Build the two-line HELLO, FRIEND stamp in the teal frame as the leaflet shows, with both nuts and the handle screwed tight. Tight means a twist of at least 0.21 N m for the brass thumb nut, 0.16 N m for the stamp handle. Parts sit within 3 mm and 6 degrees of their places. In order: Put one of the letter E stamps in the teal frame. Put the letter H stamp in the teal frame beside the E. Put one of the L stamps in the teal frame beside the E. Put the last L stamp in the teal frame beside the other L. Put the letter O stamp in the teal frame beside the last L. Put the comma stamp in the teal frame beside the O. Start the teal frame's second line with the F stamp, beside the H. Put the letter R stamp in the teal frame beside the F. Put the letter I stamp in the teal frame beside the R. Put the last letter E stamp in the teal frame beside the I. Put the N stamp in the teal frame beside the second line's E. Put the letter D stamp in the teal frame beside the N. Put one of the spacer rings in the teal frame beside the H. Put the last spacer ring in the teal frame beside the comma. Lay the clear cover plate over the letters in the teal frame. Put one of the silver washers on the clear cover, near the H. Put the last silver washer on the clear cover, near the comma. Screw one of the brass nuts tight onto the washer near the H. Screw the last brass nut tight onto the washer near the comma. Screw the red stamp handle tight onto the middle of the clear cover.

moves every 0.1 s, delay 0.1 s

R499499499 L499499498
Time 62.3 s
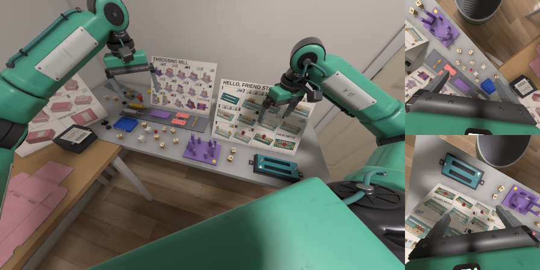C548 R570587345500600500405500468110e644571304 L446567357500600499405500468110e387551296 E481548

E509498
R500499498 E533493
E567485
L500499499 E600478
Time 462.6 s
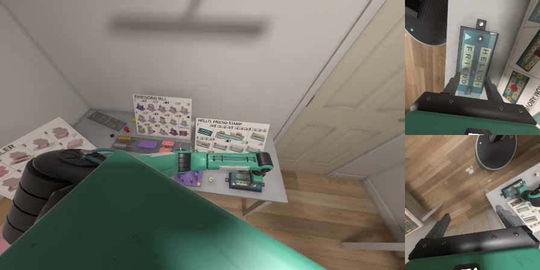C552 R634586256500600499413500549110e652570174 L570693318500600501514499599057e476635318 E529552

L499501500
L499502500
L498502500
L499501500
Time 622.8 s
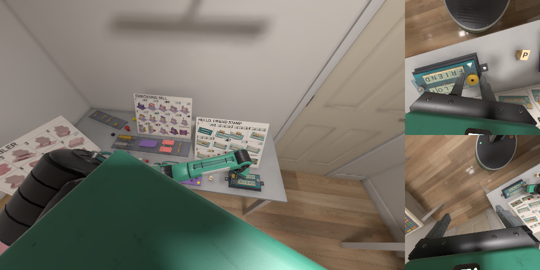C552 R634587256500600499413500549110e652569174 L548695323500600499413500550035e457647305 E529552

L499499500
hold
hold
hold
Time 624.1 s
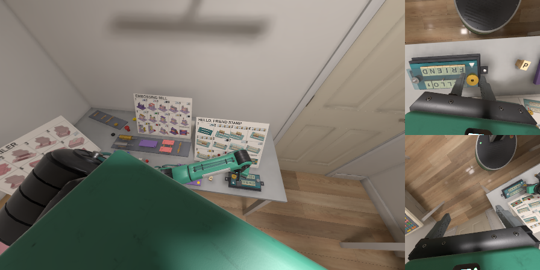C552 R634587256500600499413500549110e652569174 L548696323500600499407500537035e457648302 E529552

hold
hold
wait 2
L498500500500511500500
L498499500500524500500
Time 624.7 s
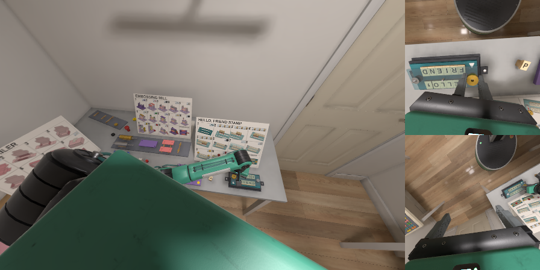C552 R634587256500600499413500549110e652569174 L548696323500600499408500539026e457648302 E529552

L499499500500537500500
L499500500500545500500
L499500500500542500500
L499500499500531500500
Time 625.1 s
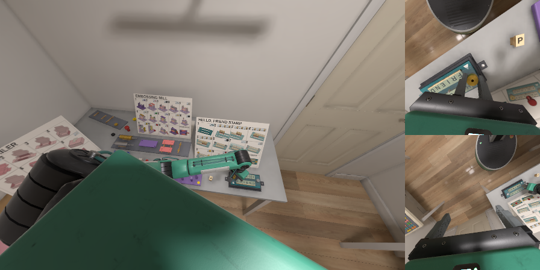C552 R634587256500600499413500549110e653569174 L548696323499600500442500582025e456645310 E529552

L499500499500517500500
hold
hold
L499500499500509500500
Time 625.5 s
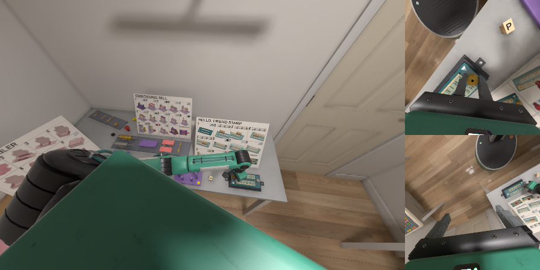C552 R634587256500600499413500549110e653569173 L548696322499600500461500592025e455642314 E529552

L499499499500519500500
L499499499500524500500
L499500499500522500500
L499500499500514500500
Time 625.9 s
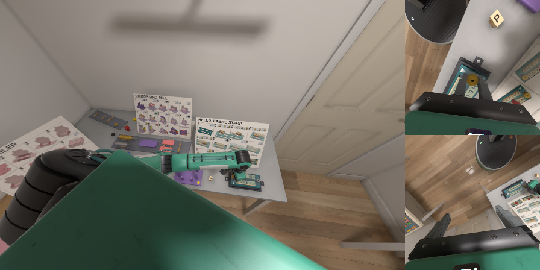C552 R634587256500600499413500549110e652569173 L548696322499600500486500599025e455640317 E529552

hold
hold
L499500499500508499500
L499500499500513499500
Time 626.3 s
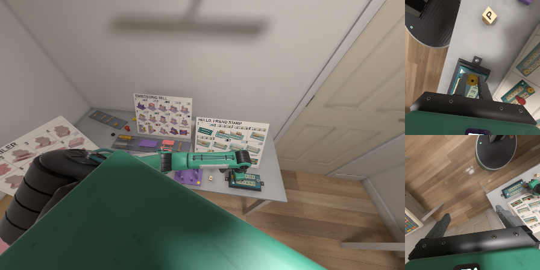C552 R634587256500600499413500549110e652569173 L548696322499600500498500600025e455639320 E529552

L499500499500510500500
hold
hold
L499500499499501500514
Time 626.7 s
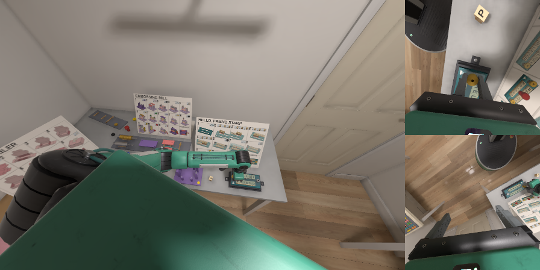C552 R634587256500600499413500549110e653569173 L548696322499600500506500600025e455638321 E529552

L499500499499501500513
hold
L499499500
hold
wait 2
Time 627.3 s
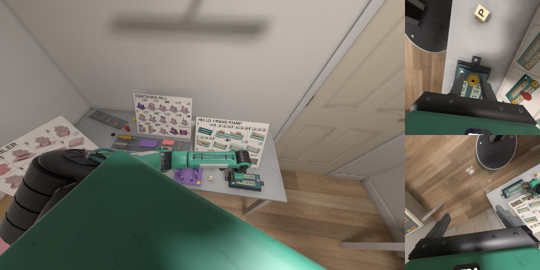C552 R634587256500600499413500549110e652569173 L548696322499600500507501600038e455638321 E529552

hold
L499490499
L498480499
L496470501e498492511
L492465502
